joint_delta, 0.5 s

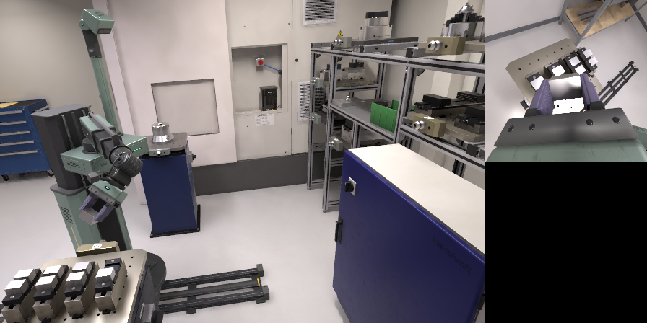R joints 26 106 106 -52 -82 -131, 564 -406 355, -21 -77 -60, -88 -12 45, 45. Torso joints 752. Base. Camera 1371 -833 836, -47 79 -40, 87 48 -6

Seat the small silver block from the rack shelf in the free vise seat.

R500500500499500500490 T447 B500500500
